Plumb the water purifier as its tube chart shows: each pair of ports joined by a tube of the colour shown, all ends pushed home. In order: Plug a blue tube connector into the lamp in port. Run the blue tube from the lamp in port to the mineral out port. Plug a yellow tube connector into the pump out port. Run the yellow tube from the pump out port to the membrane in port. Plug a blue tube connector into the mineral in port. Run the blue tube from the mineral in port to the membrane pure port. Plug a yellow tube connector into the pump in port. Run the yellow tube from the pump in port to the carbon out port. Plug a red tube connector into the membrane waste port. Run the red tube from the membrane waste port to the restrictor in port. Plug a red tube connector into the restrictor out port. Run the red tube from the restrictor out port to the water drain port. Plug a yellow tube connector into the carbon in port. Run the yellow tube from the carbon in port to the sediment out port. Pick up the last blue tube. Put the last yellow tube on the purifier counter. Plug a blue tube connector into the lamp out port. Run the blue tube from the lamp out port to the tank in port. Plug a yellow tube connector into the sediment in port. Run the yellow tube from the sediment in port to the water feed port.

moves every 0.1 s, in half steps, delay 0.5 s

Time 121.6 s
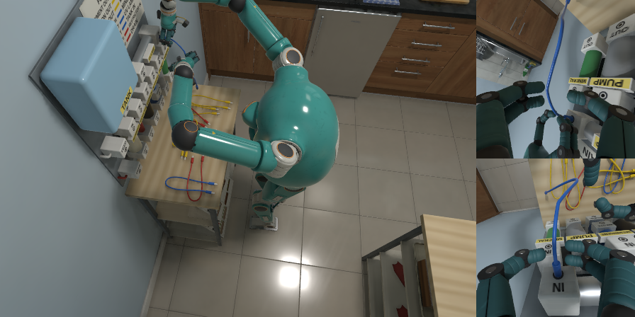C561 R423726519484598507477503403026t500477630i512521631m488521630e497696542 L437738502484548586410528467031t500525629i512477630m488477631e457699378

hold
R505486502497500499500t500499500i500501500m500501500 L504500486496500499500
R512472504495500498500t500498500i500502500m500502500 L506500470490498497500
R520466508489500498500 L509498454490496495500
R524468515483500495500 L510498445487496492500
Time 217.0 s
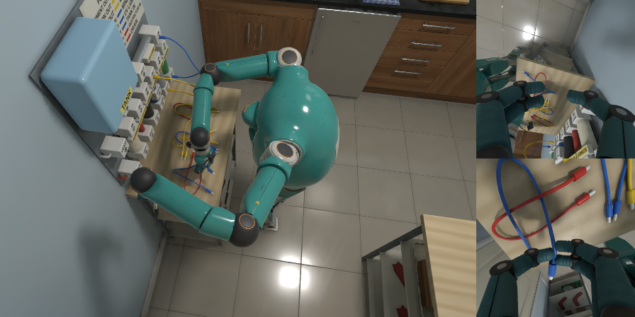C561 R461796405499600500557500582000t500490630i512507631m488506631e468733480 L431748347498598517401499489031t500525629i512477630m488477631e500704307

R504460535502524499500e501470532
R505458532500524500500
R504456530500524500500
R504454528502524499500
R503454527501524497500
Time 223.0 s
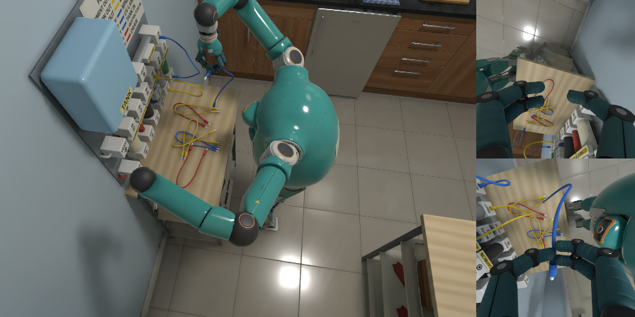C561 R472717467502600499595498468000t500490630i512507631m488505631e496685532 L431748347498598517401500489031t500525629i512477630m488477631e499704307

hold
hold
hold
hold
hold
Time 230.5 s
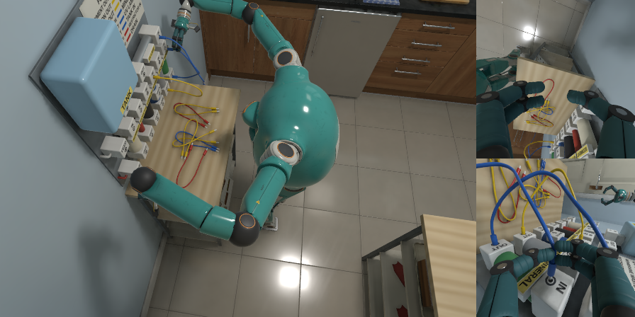C561 R427745523479551417507416446000t500490630i512506631m488505631e512726564 L431749347498598517401500489031t500525629i512477630m488477631e499704307

R501498502
Re501508502
hold
R496502501
R496496501
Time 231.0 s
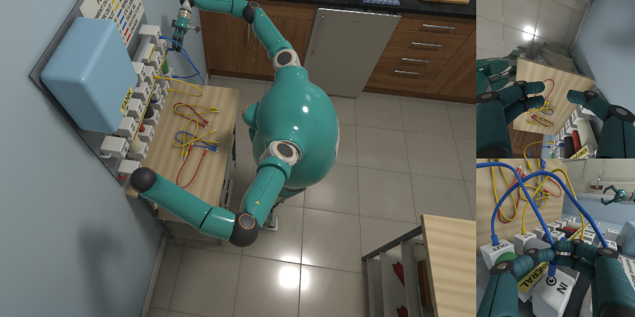C561 R427745523479551417507416446000t500490630i512506631m488505631e513726564 L431749347498598517401500489031t500525629i512477630m488477631e499704307

R496500501
R494500502
R492500503
hold
hold
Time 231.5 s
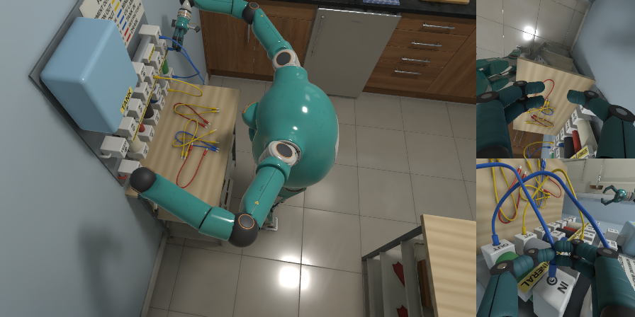C561 R427744523479551417507416446000t500490630i512506631m488505631e512727564 L431749347498598517401500489031t500525629i512477630m488477631e499705307

hold
R494500500
R492502501
R492502501
R492500501
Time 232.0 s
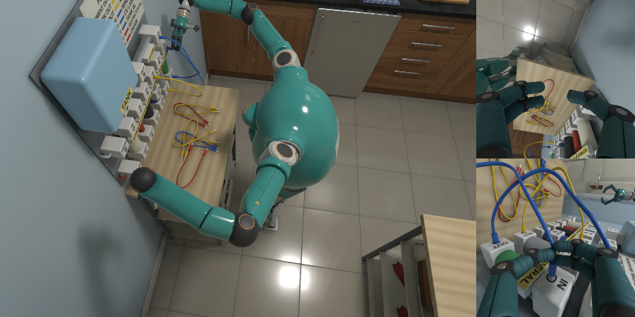C561 R426744524479551417508416446000t500490630i512506631m488506631e511727564 L431749347498598517401500489031t500525629i512477630m488477631e499705307

R492500501
R490502501
hold
R490500501
R488500502
hold
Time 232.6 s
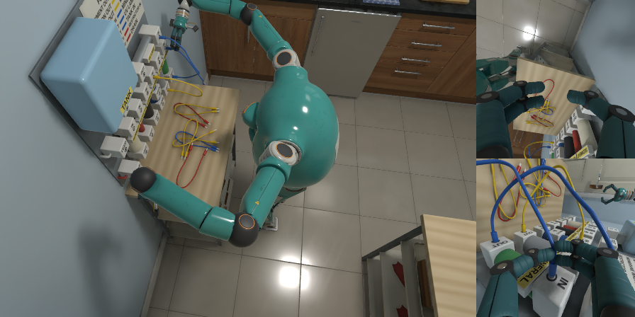C561 R425744524479551417507416446000t500490630i512506631m488506631e509728563 L431749347498598517401500489031t500525629i512477630m488477631e499705307

R488502502
hold
R488502502
hold
R490500501
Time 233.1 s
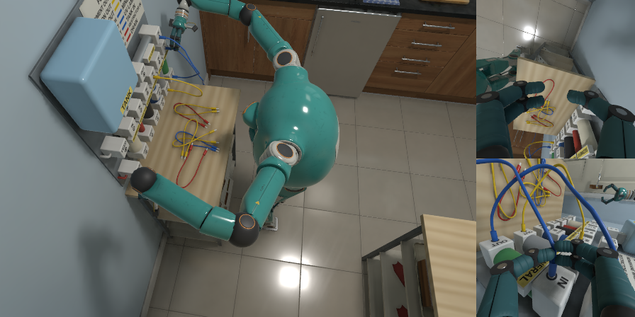C561 R424744524479551417508416446000t500490630i512506631m488506631e508728563 L431749347498598517401500489031t500525629i512477630m488477631e499705307

hold
R488502502
hold
R485502501m500494497
hold
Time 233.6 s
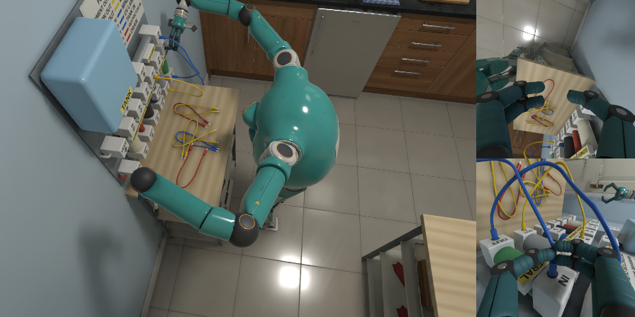C561 R423744524479551417508416446000t500490630i512506631m488506631e507728562 L431749347498598517401500489031t500525629i512477630m488477631e499705307

hold
hold
R484502503
hold
hold
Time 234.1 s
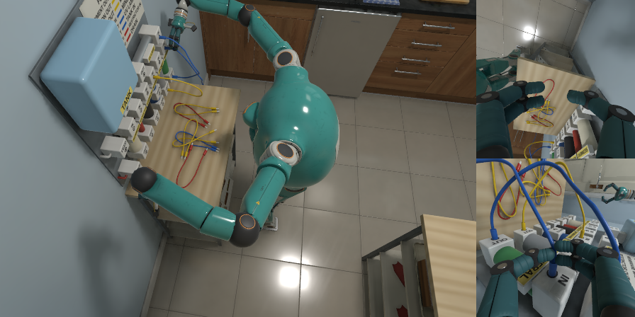C561 R423744524480551417508416446000t500490630i512506631m488506631e507728562 L432748347498598517401500489031t500525629i512477630m488477631e499705307

hold
hold
hold
hold
hold
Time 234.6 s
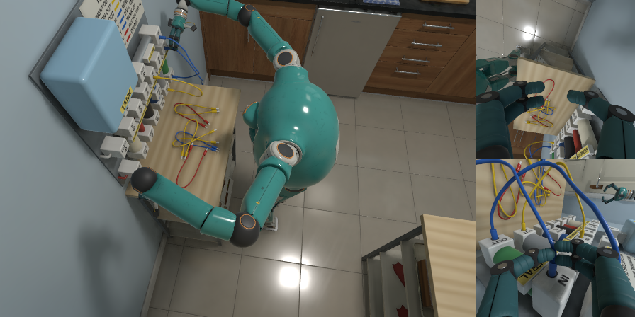C561 R423744524480551417508416446000t500490630i512506631m488506631e507728562 L432748347498598517401500489031t500525629i512477630m488477631e499705307

hold
hold
hold
hold
R488502502
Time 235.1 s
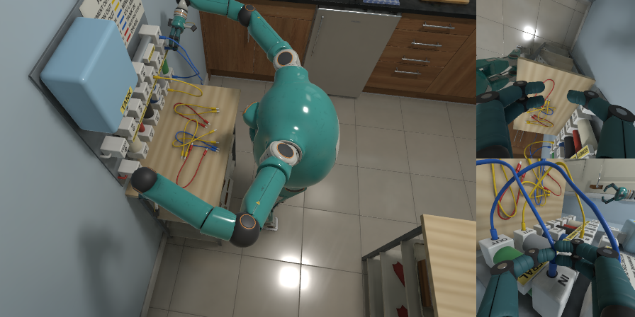C561 R423744524480551417508416446000t500490630i512506631m488506631e507728562 L432748347498598517401500489031t500525629i512477630m488477631e499705307

R496502501
R506502498
R510502499
R510500499
R508500497m500495498
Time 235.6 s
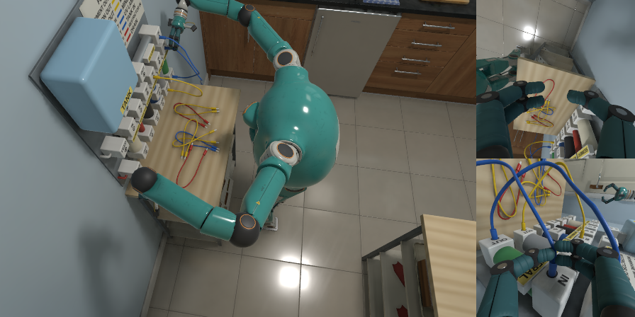C561 R423744524479551417508416446000t500490630i512506631m488506631e507728562 L432748347498598517401500489031t500525629i512477630m488477631e499705307

R508502497m500495497
R506502498
hold
hold
R504500499
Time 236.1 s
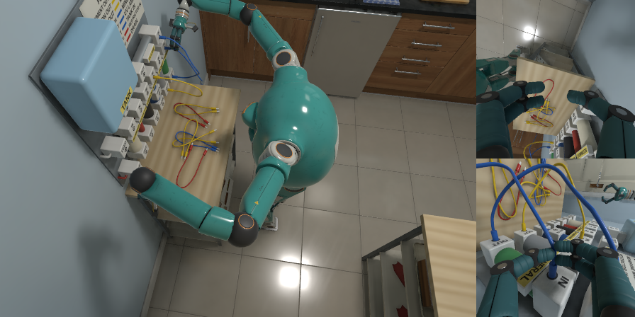C561 R424744524479551417507416446000t500490630i512506631m488506631e510728564 L431749347498598517401500489031t500525629i512477630m488477631e499705307

hold
hold
R502500499
hold
hold
hold
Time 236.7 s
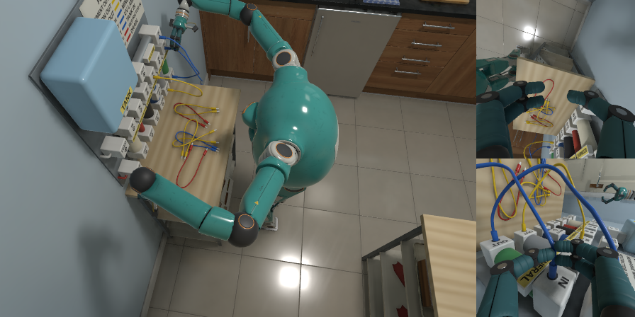C561 R424744524479551417507416446000t500490630i512506631m488505631e510728563 L431749347498598517401500489031t500525629i512477630m488477631e499705307

R500500500
hold
hold
hold
R502500499
Ri500497498m500496498
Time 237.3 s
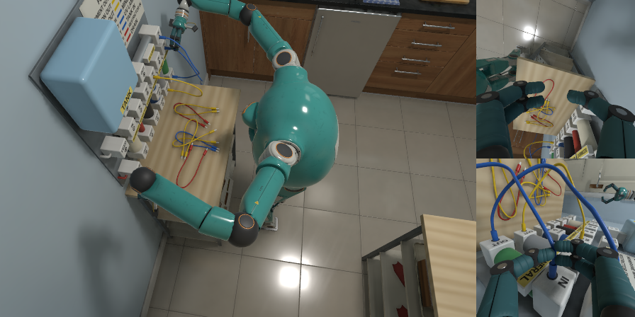C561 R424744524479551417507416446000t500490630i512506631m488506631e509728563 L431749347498598517401500489031t500525629i512477630m488477631e499705307

R506500498t500500498i500502499m500502499
R506502500t500494500i500509500m500509500
Rt500491500i500511500m500512500
Rt500491500i500510500m500511500
Rt500495500m500506500
Ri500502500
hold
Rt500497500i500503500m500503500
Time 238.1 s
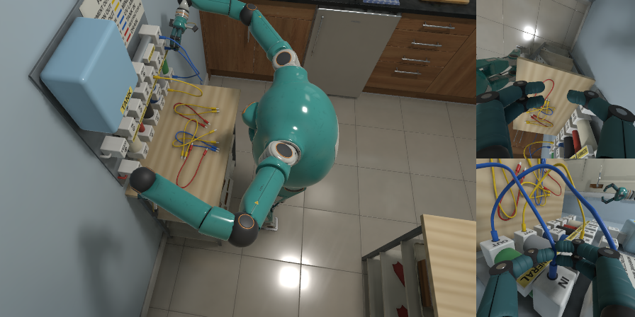C561 R425745524479551417507416446006t500487629i512510630m488510630e510728563 L431749347498598517401500489031t500525629i512477630m488477631e499705307

hold
hold
hold
R501496504
R505488513497502497500
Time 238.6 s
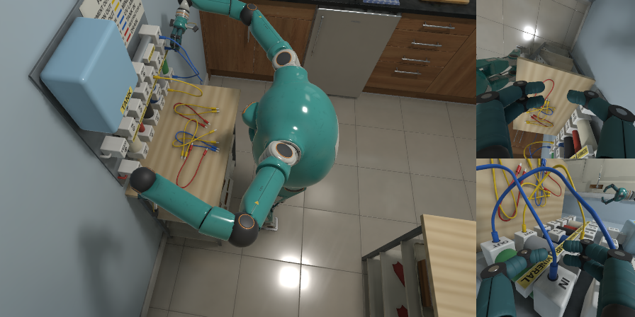C561 R425745524479551417507416446021t500480629i512518630m488518630e510728564 L431749347498598517401500489031t500525629i512477630m488477631e499705307

R510482528495502493500e500504500
R517482541493504487500
R520490546490504482500
R520494546486506479500
R518502540485508476500
R518506534484508474500
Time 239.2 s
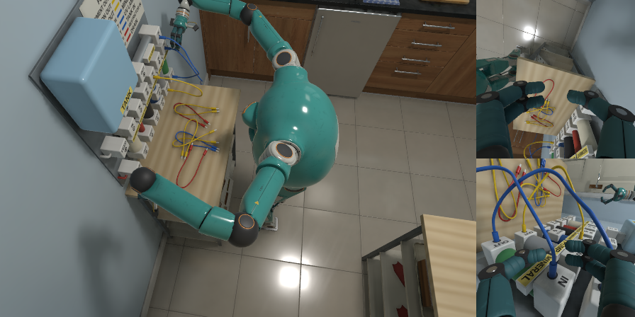C561 R426743526479550416506415448026t500478629i512521630m488521630e510728564 L431749347498598517401500489031t500525629i512477630m488477631e499705307

R517508530484506474500
R516510528484506474500e490522495
R516514526484508474500
R515520524484508474500
R515522524484508474500e495524498
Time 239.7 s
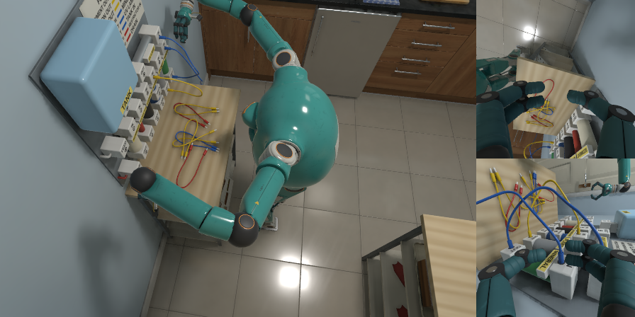C561 R431741538483544412486410458026t500478629i512521630m488521630e510730564 L431749347498598517401500489031t500525629i512477630m488477631e499705307

R516524522484506474500
R515530518484506474500e497534499
R514536516486508473500
R514544514484508474500e504540501
R515544514484508474500
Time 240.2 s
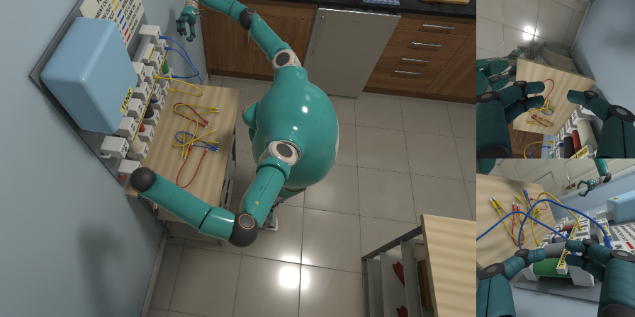C561 R436744545486533407461411474026t500478629i512521630m488521630e509735563 L431749347498598517401500489031t500525629i512477630m488477631e499705307

R514556510484508474500
R513564508484508474500e505548496
R511564507485506476500
R510560503489504481500
R507548502493504486500
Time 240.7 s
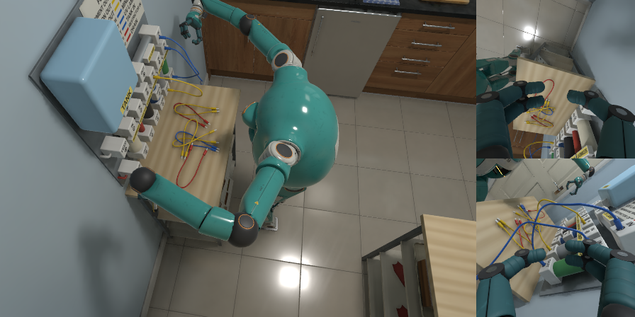C561 R440754550486522403439421491026t500478629i512521630m488521630e510745563 L431748347498598517401500489031t500525629i512477630m488477631e499704307

R504534501494504489500
R504520499e504520499
R502508499499500498500
hold
hold
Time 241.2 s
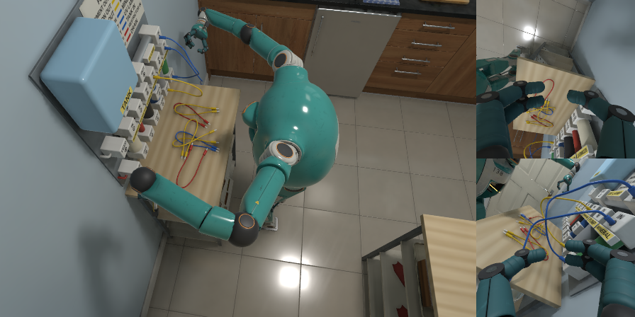C561 R443770551484512402423436505026t500478629i512521630m488521630e510756561 L431749347498598517401500489031t500525629i512477630m488477631e499704307

hold
R502512506502502495500
R504528511505504490500
R507542514505506483500
R510552516507506478500t500501500
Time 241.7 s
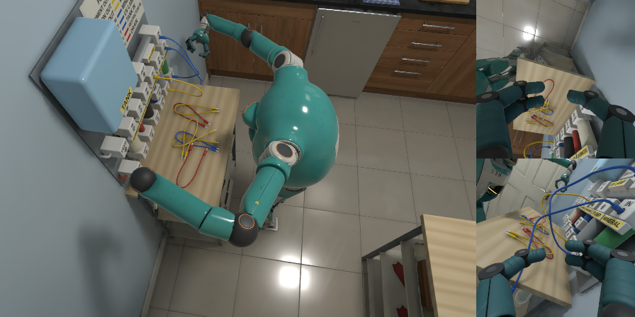C561 R444774551483511402421439507026t500478629i512521630m488521630e510758561 L431749347498598517401500489031t500525629i512477630m488477631e499705307

R510562516510506475500
R508568512512508474500i500499500m500499500
R508572504512508473500
R508574497511506471500i500500501m500499500
R502570489509504471500t500502499i500499499m500499499
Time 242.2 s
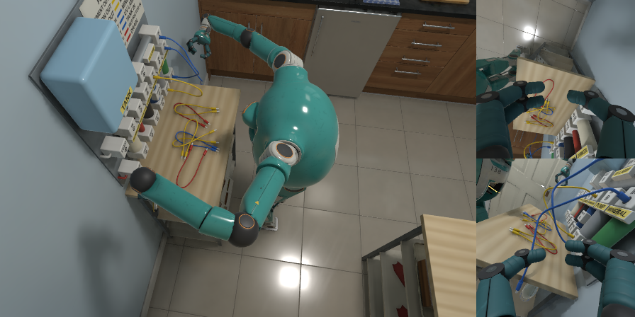C561 R445781554481516403416447508026t500478629i512521630m488521630e510759560 L431749347498598517401500489031t500525629i512477630m488477631e499705307

R499566479510502473500t500499500i500500501m500500501
R499558473509502478500t500501500i500499500m500499500
R500548475507502483500t500499500m500500501
R500534481504502488500t500502499i500498499m500498499
R497522486503500490500t500501500i500499500m500499500
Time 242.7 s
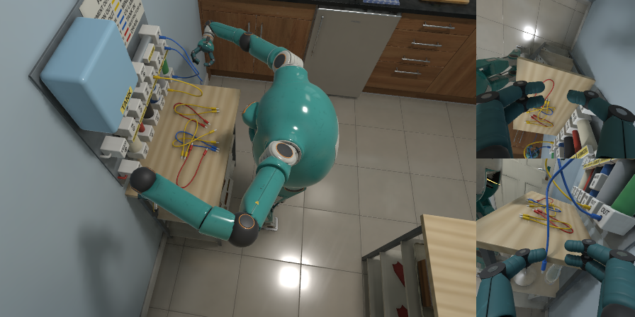C561 R447800555481530406405470510024t500479629i512520631m488520630e508764557 L431749347498598517401500489031t500525629i512477630m488477631e499705307

R497510492
R499502496t500500501
L500500500
hold
hold
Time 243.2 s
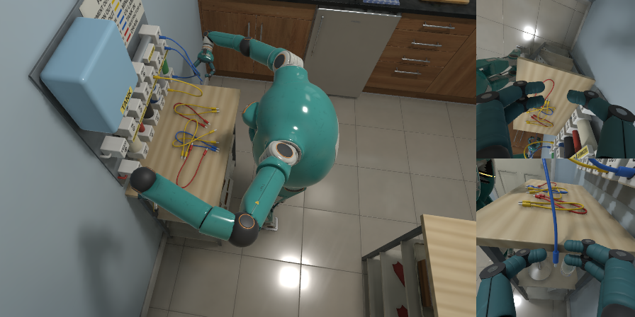C561 R447814549485538409401486510022t500480629i512519630m488519630e509768556 L431749347498598517401500489031t500525629i512477630m488477631e499705307

R499502498
R499502496499502498500
R498504494
R497504492497500499500
R499506490497500499500
R499506490t500501500i500499500
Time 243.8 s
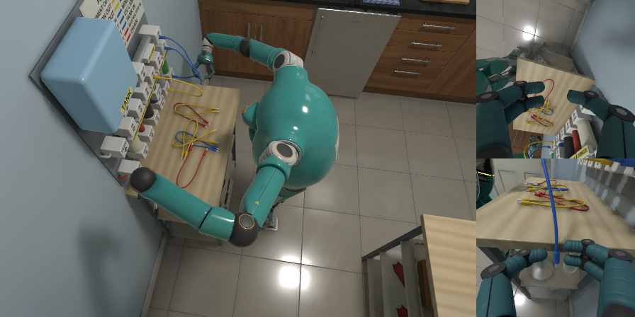C561 R447814548486538409401488510022t500480629i512519631m488519631e509768556 L431749347498598517401500489031t500525629i512477630m488477631e499705307

R499506490499502498500
R497504491497502497500e501498504
R497504491
R497504491
R499504490
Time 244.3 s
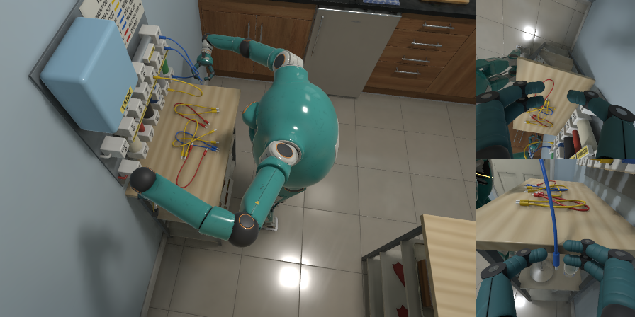C561 R446816546486537408401489511022t500480629i512519631m488519631e510770556 L431749347498598517401500489031t500525629i512477630m488477631e499705307

R499506490
R499504490499500498500
R499504490
R499504492
R500502494
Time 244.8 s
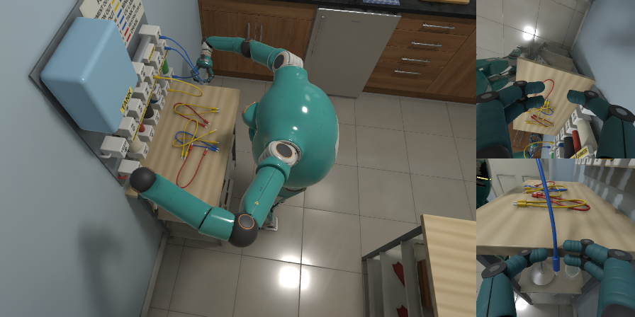C561 R445817543486536408401491512020t500481629i512518631m488519631e511770557 L431749347498598517401500489031t500525629i512477630m488477631e499705307

R499500496
R499502496
hold
R500500500
hold
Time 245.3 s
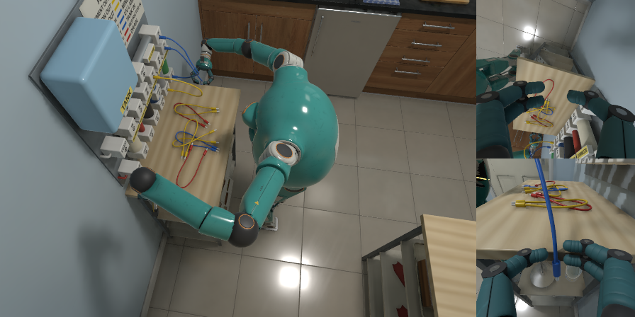C561 R445818541486536408401492512020t500481629i512518631m488519631e512771557 L431749347498598517401500489031t500525629i512477630m488477631e499705307

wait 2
Rt500499501
hold
Rt500504501i500495500m500495500
Rt500504500
Rt500504500i500495500m500495500
Rt500504500i500495500m500495500
Ri500495500m500495500
Rt500503500i500495500m500495500
Rt500503500i500495500m500495500
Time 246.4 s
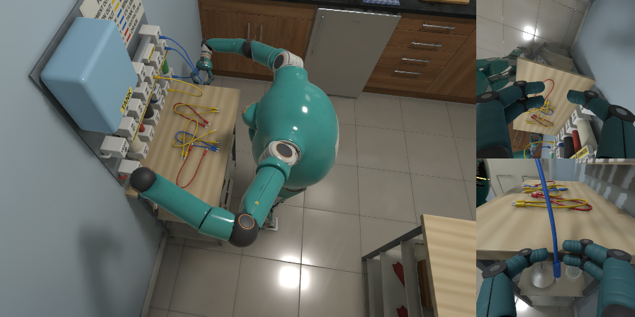C561 R445818541486536408401492512015t500483630i512515631m488516631e512771557 L431749347498598517401500489031t500525629i512477630m488477631e499705307

Rt500504500i500495500m500495500
Rt500504500i500495500m500495500
Rt500504500i500494500m500495500
Rt500500499i500494499m500494499
Ri500496499m500494499
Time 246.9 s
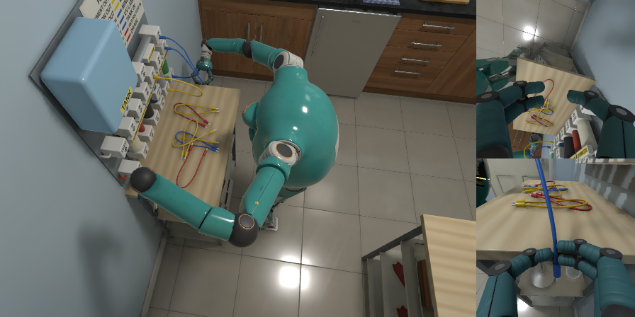C561 R445818541486536408401492512004t500488629i512508631m488509631e512771557 L431749347498598517401500489031t500525629i512477630m488477631e499705307

Rt500504498i500496497m500497498
Rt500507497i500495496m500496497
Rt500509496i500494496m500495496
Rm500495496
hold
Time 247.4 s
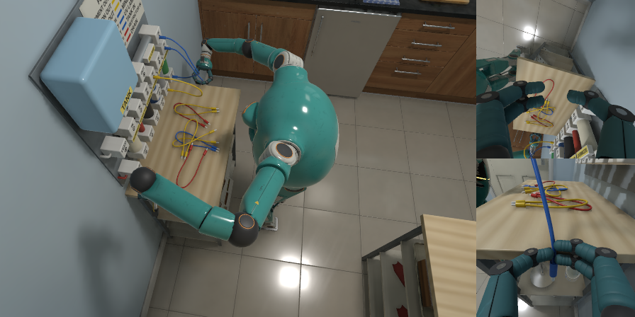C561 R445818541486536408401492512000t500488630i512505632m488505632e512771557 L431749347498598517401500489031t500525629i512477630m488477631e499705307

hold
hold
R503492508499498504500
R507482519501494508500
R514470523503490514500
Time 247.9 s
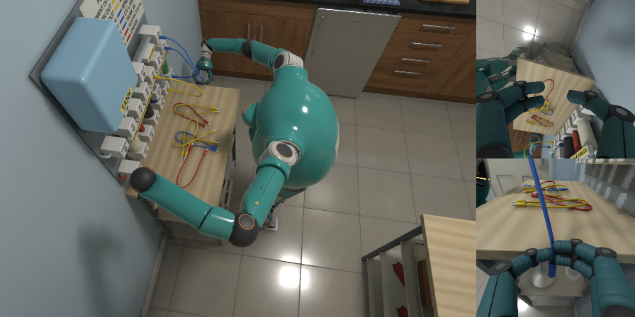C561 R445818541486536408401492512000t500489630i512505632m488505631e512771557 L431749347498598517401500489031t500525629i512477630m488477631e499705307

R519462519502486518500
R522458514502482523500
R519456510500480525500
R520460508502478525500
R518462504502478525500
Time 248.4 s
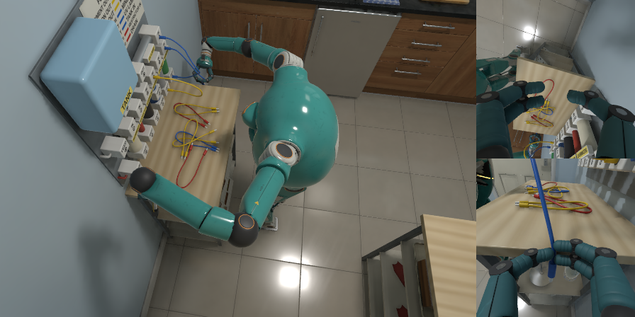C561 R447814544488536408401485507000t500489630i512505632m488505631e512769558 L431749347498598517401500489031t500525629i512477630m488477631e499705307

R517464505502478525500
R515464501504478524500
R515462499508478523500
R515464499510476522500
R511466496511476519500
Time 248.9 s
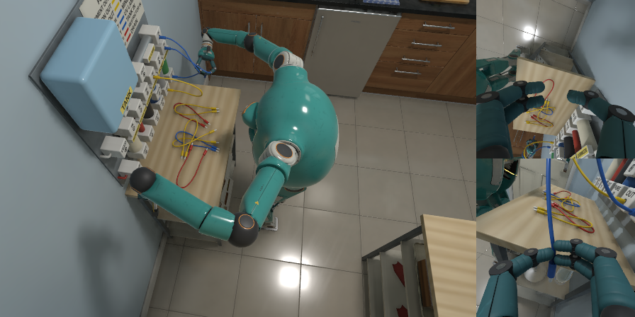C561 R453803547497537407408463488000t500489630i512505632m488505631e516764562 L431749347498598517401500489031t500525629i512477630m488477631e499705307

R509466495512476517500
R509464495516476516500e506464511
R507464491519476517500
R507468489520478514500
R507468489518478515500
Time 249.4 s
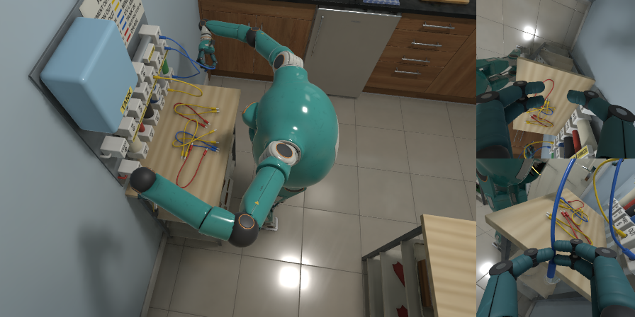C561 R457793546509545411422447466000t500489630i512506632m488505631e518758565 L431749347498598517401500489031t500525629i512477630m488477631e499705307

R506468487518478515500
R505468485520478514500e504464505
R507468485520476514500e502456506
R507468483519476512500
R506472481519478512500
